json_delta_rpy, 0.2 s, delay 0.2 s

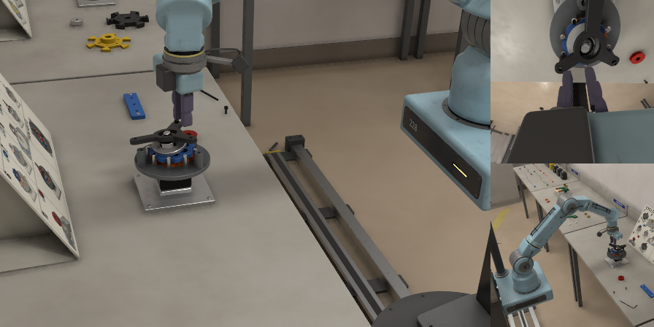R 660 49 151, 0 0 -100, 23 -97 0, 18. Base. Camera 921 1213 743, -26 -83 -49, -96 29 2

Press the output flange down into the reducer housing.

{"arm": {"position": {"x": 5.6, "y": 6.2, "z": -0.4}, "rotation": {"roll": 0.0, "pitch": 0.0, "yaw": 6.6}}}
